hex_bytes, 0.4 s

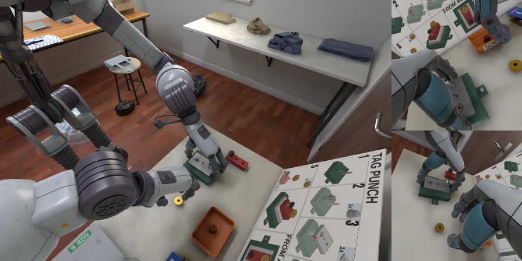R -45 505 210, 0 100 0, 89 0 46, 37, tips 22 29 153, 33 87 155, 9 87 154. L 42 564 358, 0 100 -2, -80 1 60, 102, tips 21 3 153, 30 -119 155, 6 -119 154. Base. Camera 607, 2 74 68, 100 -3 0

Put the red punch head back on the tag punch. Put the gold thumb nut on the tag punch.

84B848844802800611AF18008008008008008008008008007F57EC6AF800800800245800800800800800800800800800800800800
